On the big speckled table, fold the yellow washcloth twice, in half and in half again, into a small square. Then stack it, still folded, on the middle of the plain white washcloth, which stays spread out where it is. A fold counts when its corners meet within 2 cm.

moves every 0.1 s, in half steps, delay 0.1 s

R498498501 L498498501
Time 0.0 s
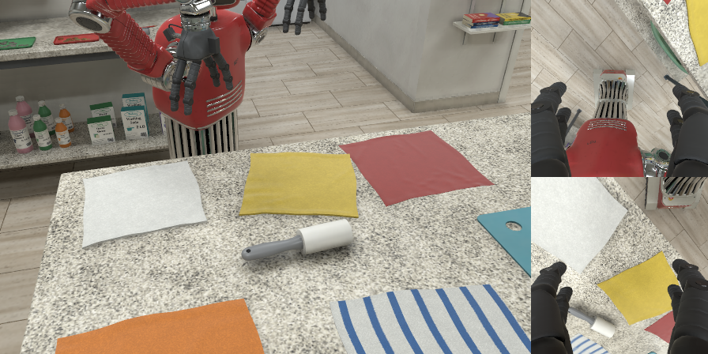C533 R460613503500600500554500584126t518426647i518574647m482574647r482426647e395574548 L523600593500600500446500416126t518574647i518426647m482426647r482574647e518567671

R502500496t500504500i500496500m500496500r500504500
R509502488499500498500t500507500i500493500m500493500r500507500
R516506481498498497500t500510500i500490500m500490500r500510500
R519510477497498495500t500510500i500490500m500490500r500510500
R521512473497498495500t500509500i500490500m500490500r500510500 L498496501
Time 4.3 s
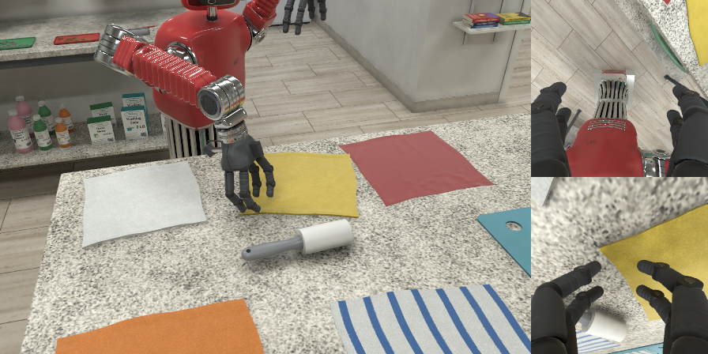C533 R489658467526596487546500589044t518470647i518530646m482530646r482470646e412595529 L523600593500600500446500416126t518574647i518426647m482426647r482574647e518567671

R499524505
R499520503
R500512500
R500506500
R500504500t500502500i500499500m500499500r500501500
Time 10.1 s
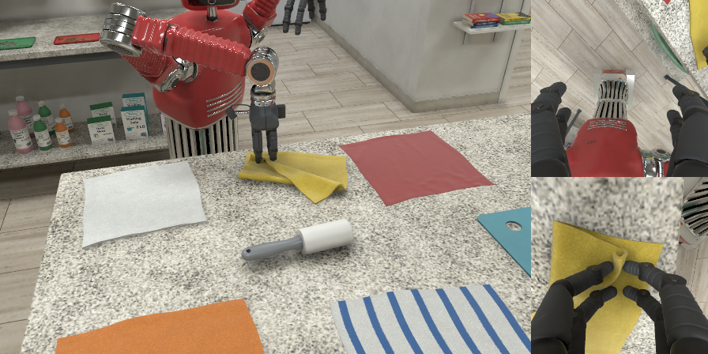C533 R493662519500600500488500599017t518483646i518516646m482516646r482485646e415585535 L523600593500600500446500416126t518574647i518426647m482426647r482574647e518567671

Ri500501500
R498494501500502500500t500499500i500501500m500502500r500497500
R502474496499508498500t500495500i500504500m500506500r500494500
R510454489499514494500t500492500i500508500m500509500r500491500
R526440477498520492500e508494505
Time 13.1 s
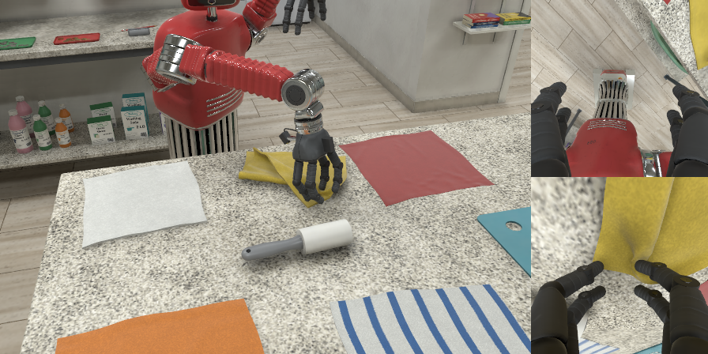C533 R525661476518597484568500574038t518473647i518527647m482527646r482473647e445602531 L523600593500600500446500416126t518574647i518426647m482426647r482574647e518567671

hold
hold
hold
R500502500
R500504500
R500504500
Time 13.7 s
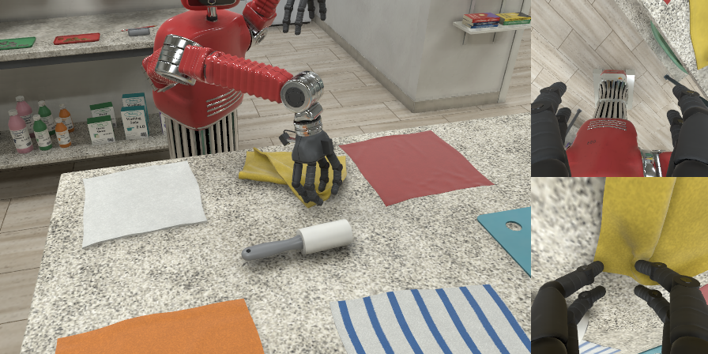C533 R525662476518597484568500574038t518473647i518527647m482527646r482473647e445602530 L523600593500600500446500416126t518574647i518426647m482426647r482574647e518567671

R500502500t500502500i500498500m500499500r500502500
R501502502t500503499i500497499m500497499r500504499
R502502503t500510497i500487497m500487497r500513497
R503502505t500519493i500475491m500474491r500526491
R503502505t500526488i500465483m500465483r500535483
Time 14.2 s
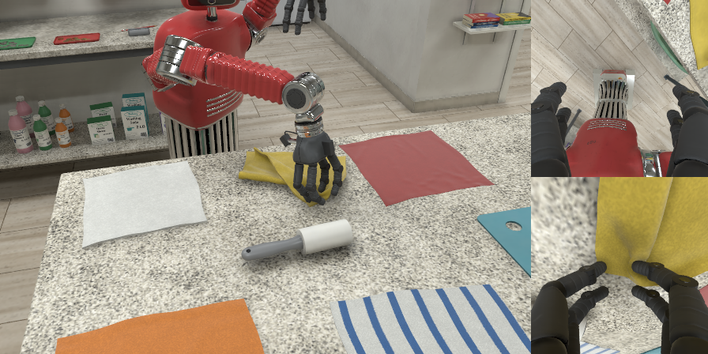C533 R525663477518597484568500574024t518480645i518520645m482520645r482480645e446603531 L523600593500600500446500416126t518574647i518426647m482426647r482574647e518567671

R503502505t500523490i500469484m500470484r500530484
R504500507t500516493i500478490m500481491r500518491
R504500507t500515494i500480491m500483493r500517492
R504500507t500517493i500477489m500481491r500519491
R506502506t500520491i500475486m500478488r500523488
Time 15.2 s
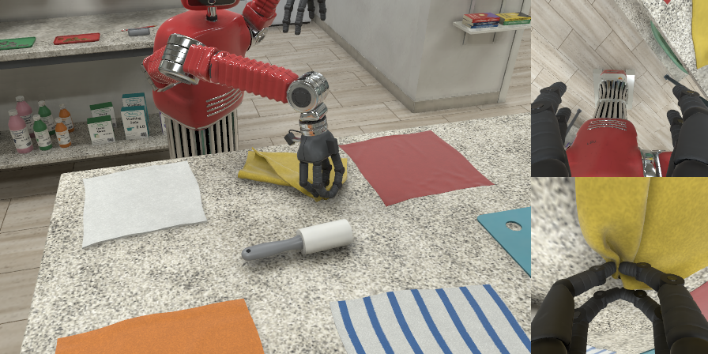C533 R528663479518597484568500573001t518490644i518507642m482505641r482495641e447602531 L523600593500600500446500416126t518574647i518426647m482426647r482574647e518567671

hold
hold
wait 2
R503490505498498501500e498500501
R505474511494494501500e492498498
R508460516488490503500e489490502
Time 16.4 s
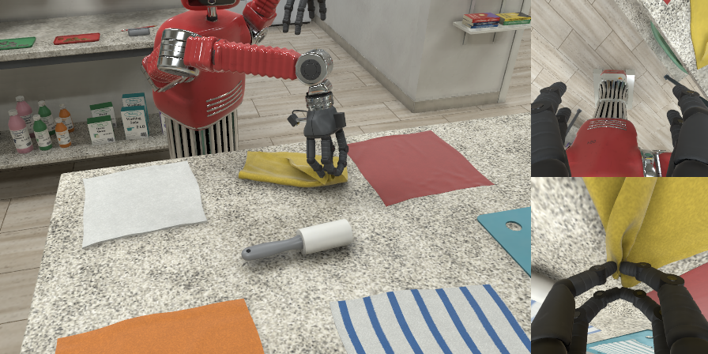C533 R532651488517594471555516582001t519490644i518507643m482505642r482495642e445598533 L523600593500600500446500416126t518574647i518426647m482426647r482574647e518568671

R525484560474476507500e502494503
R526496562474476507500i500470482m500473483r500527483e507498503
R526510562475474508500e509500504
R524518555476476507500t499524487e513508502
R523524554476476507500e514512501
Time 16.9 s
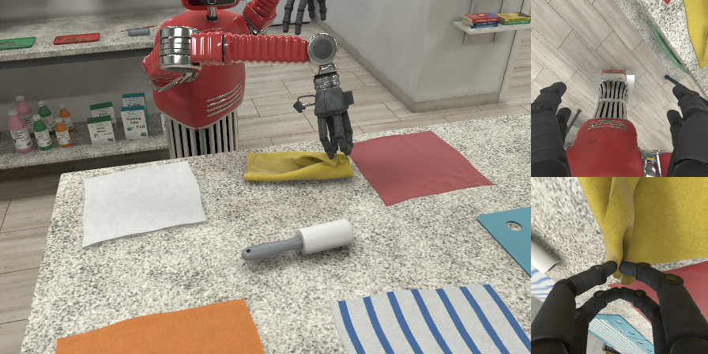C533 R539650502519587454534539586000t519490645i518507643m482505642r482495642e446597534 L523600593500600500446500416126t518574647i518426647m482426647r482574647e518567671

R519526547478478506500e516514500
R515522540480480505500t499524486i500470481r500528482e513512499
R512522535484482505500e515516498
R511518529488486503500e512510500
R508514521492492502500e510508501
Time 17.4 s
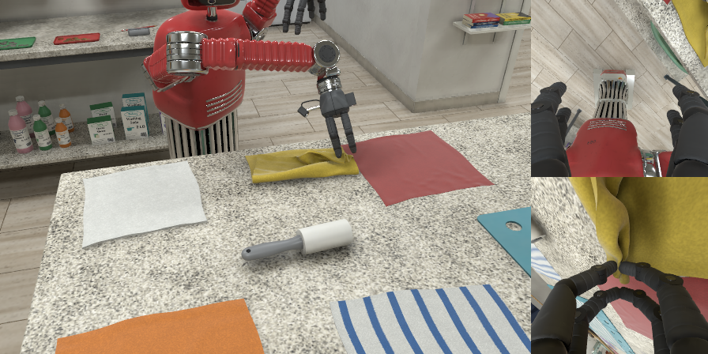C533 R544656512524579443516555582000t519491645i518507643m482505642r482495642e450601533 L523600593500600500446500416126t518574647i518426647m482426647r482574647e518567671

R503506512e507506500
R500500507498498501500e502504499
Re497500499
hold
hold
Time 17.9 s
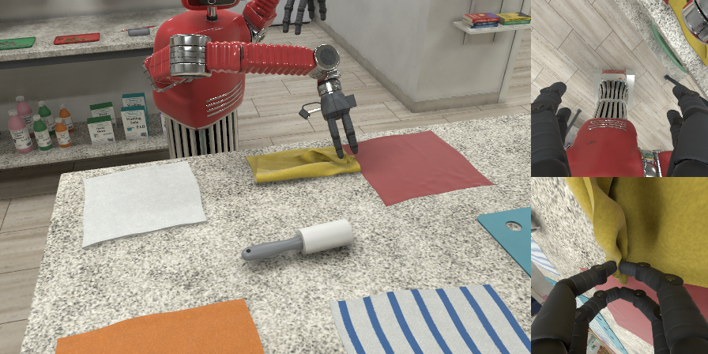C533 R545658515525577441514557581000t519491645i518507643m482505642r482495642e451601533 L523600593500600500446500416126t518574647i518426647m482426647r482574647e518567671

R497482499501494497500
R497466499499488494500
R495452499499482491500
R495448499499480491500
R495448499501478490500e457500484
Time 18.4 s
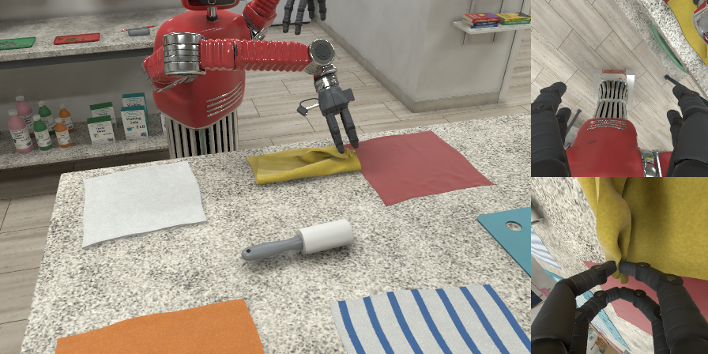C533 R545653514532576443510557582000t519491645i518507643m482505642r482495642e446600532 L523600593500600500446500416126t518574647i518426647m482426647r482574647e518567671

R496452500500480493500e463504485
R496460498501486495500
R497464499500490496500
R497480499
R497490499499498498500
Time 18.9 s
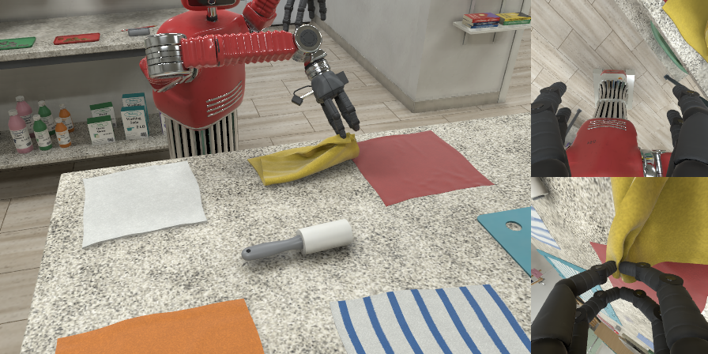C533 R545642514544574449501556583000t519491645i518507643m482505642r482495642e438599530 L523600593500600500446500416126t518574647i518426647m482426647r482574647e518568671

hold
hold
hold
R501508509499498503500
R503520517500494504500
R507532524500492507500
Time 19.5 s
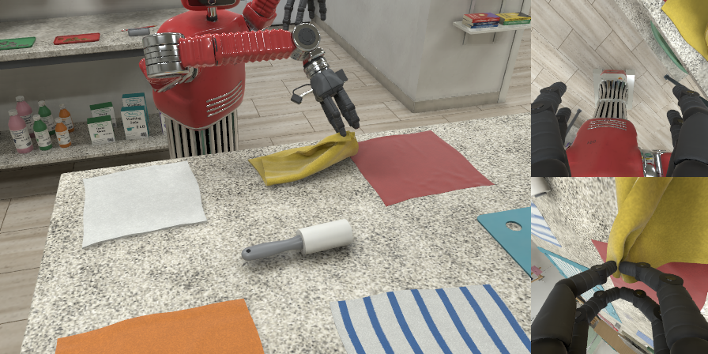C533 R545643515545574450499557582000t519491645i518507643m482505642r482495642e438599530 L523600593500600500446500416126t518574647i518426647m482426647r482574647e518568671

R509534523500492507500
R509534523500492507500
R509530518500492507500
R508526516500494507500
R507520512
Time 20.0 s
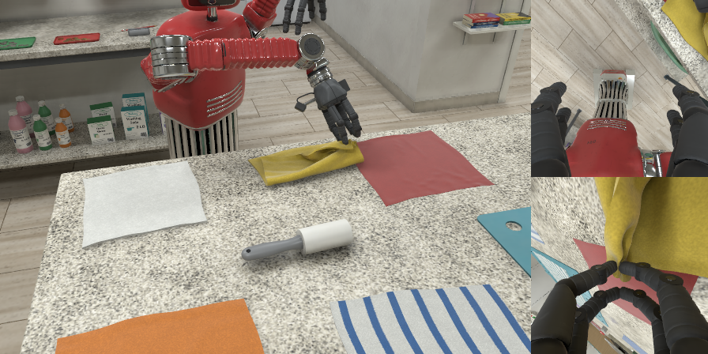C533 R547651520544576452491556582000t519491645i518507643m482505642r482495642e441600530 L523600593500600500446500416126t518574647i518426647m482426647r482574647e518568671

R502510508
R499502503500498500500
hold
hold
R498492482509510499500
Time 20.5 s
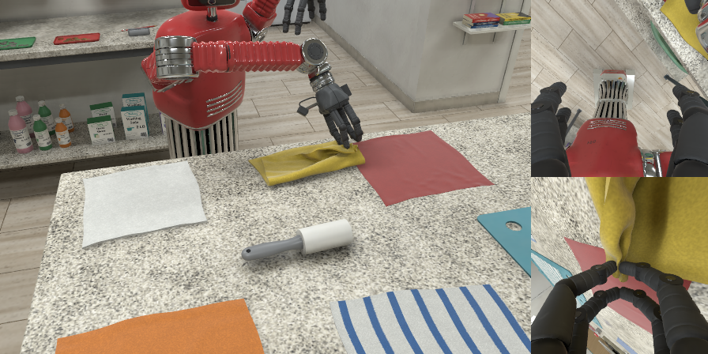C533 R548654521543577453488556582000t519491645i518507643m482505642r482495642e443601530 L523600593500600500446500416126t518574647i518426647m482426647r482574647e518568671

R497488464520520497500e499512494
R495490447528526497500e499518491
R493494439536530497500e504522491
R492500432540536497500
R493504434539536495500
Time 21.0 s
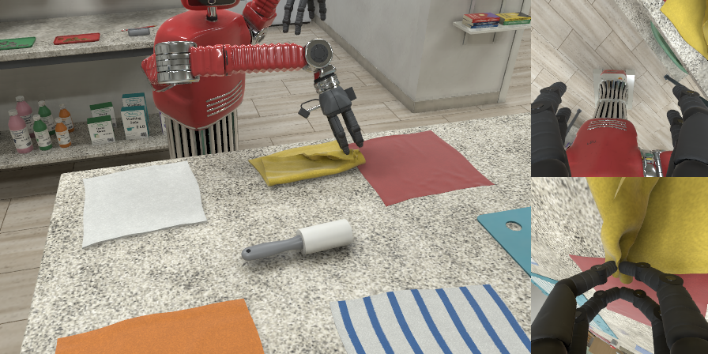C533 R547653511537585462504540592000t519491645i518507643m482505642r482495642e444604529 L523600593500600500446500416126t518574647i518426647m482426647r482574647e518567671

R492508432537536496500
R489512436536534497500
R490514441533530496500
R489516448526524496500
R489514455517516497500
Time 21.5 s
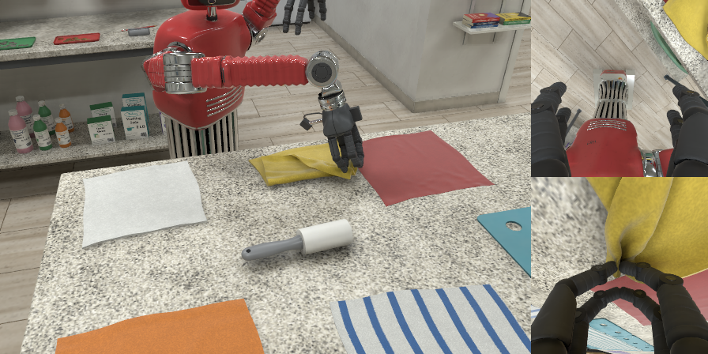C533 R545657495531593481534508594000t519491645i518507643m482505642r482495642e448610528 L523600593500600500446500416126t518574647i518426647m482426647r482574647e518567671

R489510467506508499500r500527483e507518496
R492504484t500517491i500478488m500481490r500519490e504514495
Rt500503498i500495498m500498499r500502499
Rt500493502i500508503m500510504r500490504
Rt500492502i500510503m500512504r500488504
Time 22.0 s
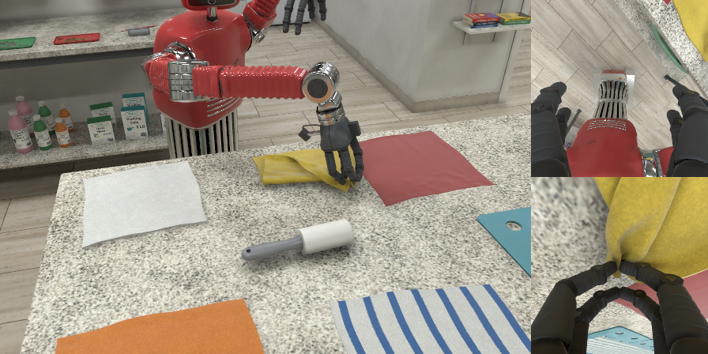C533 R543660488531594486541500591002t519490645i518508644m482506643r482494643e449614528 L523600593500600500446500416126t518574647i518426647m482426647r482574647e518567671

Rt500492501i500511503r500490503
Rt500496500i500506501
Rt500499500i500502500
R497496499t500499500i500501500m500503500r500497500
R496492498t500497500i500504500m500505500r500495500
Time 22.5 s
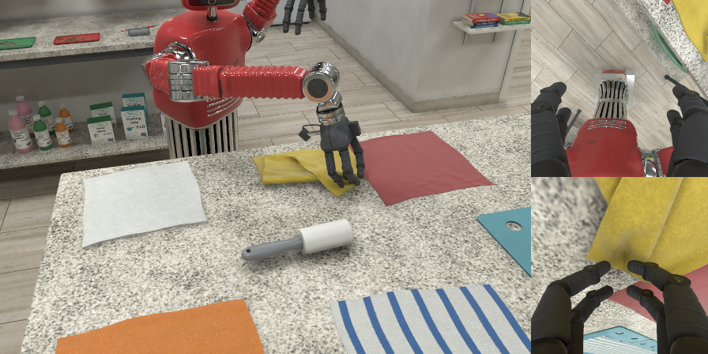C533 R543660488531594486541500591020t519482647i518518646m482517647r482483647e449614528 L523600593500600500446500416126t518574647i518426647m482426647r482574647e518567671

R496488493t500499500i500502500m500502500r500498500
R494484490t500496500i500504500m500504500r500496500
R492480486t500498500i500502500m500502500r500498500
R491476485t500495500i500505500m500505500r500495500
R492476484t500495500i500506500m500506500r500494500
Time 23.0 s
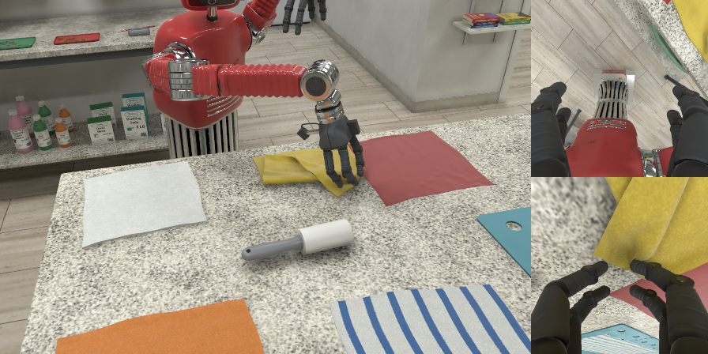C533 R542657486531594486541500591027t519478647i518521646m482521647r482479647e450613528 L523600593500600500446500416126t518574647i518426647m482426647r482574647e518567671

R494484490i500505500
Rm500503500r500497500
R498496501500500500500
hold
R498498501m500499500r500501500
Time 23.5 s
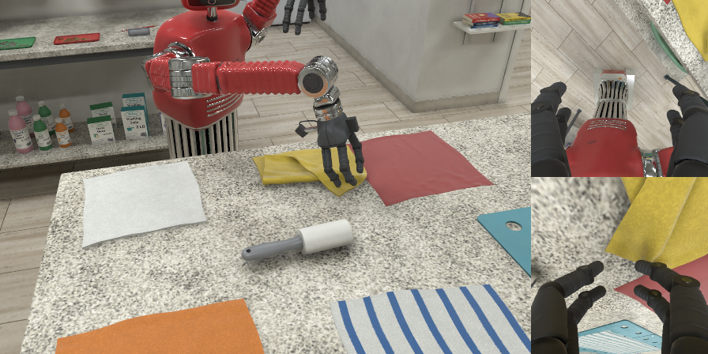C533 R541655484531594486541500591038t519473647i518527647m482527647r482473647e450612529 L523600593500600500446500416126t518574647i518426647m482426647r482574647e518567671

R489502502500506500500t500501500i500499500
R480506503501514502500
R480514503501520502500
R483524503501520502500
R489526502501518502500
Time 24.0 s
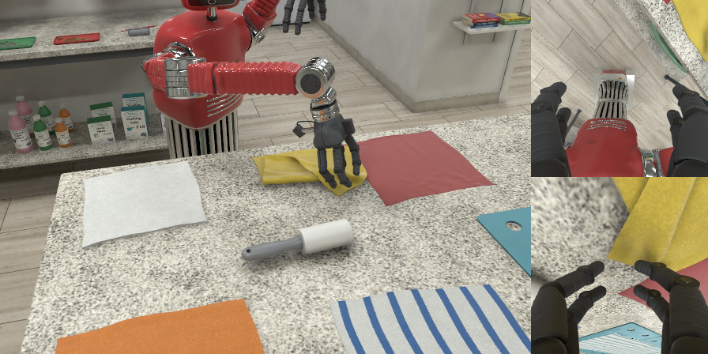C533 R538657484529594483550500587036t519474647i518526647m482526647r482474647e446612527 L523600593500600500446500416126t518574647i518426647m482426647r482574647e518567671

R494518501500512500500
R497508502500506500500
hold
R498498501
hold
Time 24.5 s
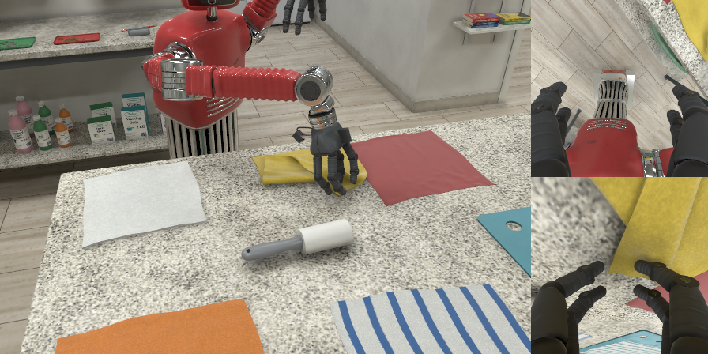C533 R537661484527595482556500583036t519474647i518526647m482526647r482474647e446613527 L523600593500600500446500416126t518574647i518426647m482426647r482574647e518567671

hold
R498500501
R500504500
R500506500
R500504500t500502500i500498500m500498500r500502500
R501504502i500497499m500496499r500503499
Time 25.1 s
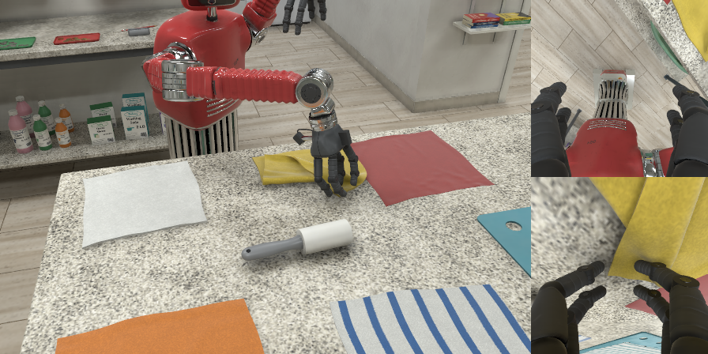C533 R537663484527595482556500583035t519475647i518526646m482526647r482474647e446613527 L523600593500600500446500416126t518574647i518426647m482426647r482574647e518567671

R503504505t500508498i500489497m500489497r500511497
R504504507t500502500i500498500m500498500r500502500
R504502507t500504500i500498501m500497501r500503501
R504502507t500502501i500499502m500499502r500501502
R504502507t500504501m500496501r500504501
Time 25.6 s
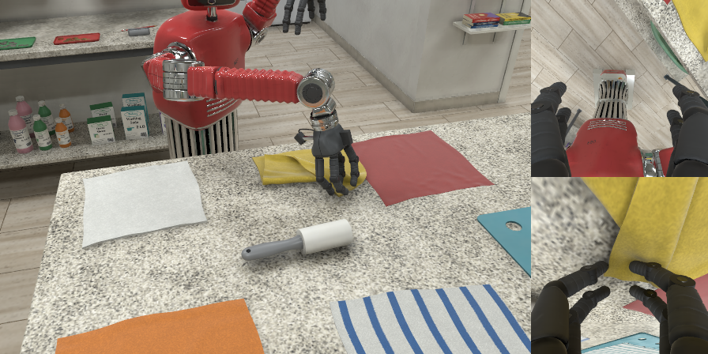C533 R538663485527595482556500583025t519479646i518519645m482520646r482479646e446613527 L523600593500600500446500416126t518574647i518426647m482426647r482574647e518567671

R505504509t500505500i500498501m500496500r500505500
R505504509t500505500i500498501m500495500r500505500
R506506510t500506500i500497501m500496500r500504500
R506504510t500506500i500497501m500495500r500505500
R506504510t500506500i500497501m500496500
